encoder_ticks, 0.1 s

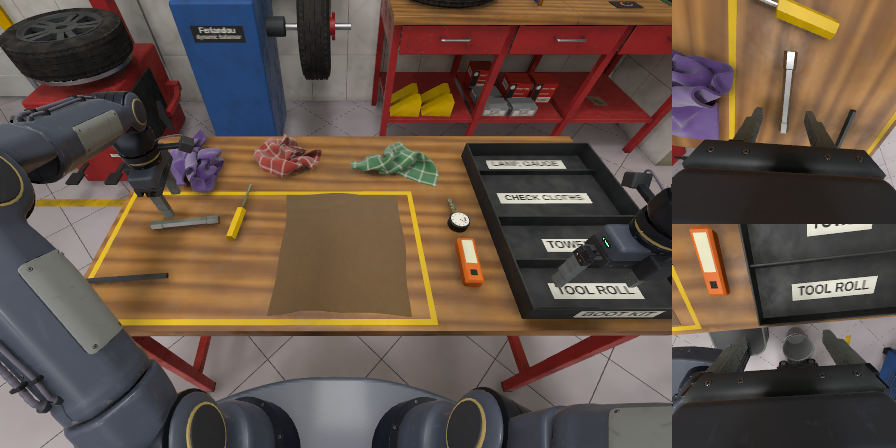R joints 22 -6 -9 106 -19 70 -26, 294 -431 150, 0 0 -100, 0 -100 0, 110. L joints 16 32 3 74 -22 71 -89, 526 376 85, 0 0 -100, -99 -12 0, 60. Torso joints 430. Base. Head 0 52. Camera 47 0 617, 61 0 -79, 0 -100 0
2297,1983,1948,3257,1830,2844,1757,110,2228,2413,2085,2893,1793,2851,1034,60,430,0,0,2048,2049,2641

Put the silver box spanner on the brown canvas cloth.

2297,1983,1948,3257,1830,2844,1757,110,2234,2425,2082,2919,1788,2812,1041,53,430,0,0,2048,2050,2641
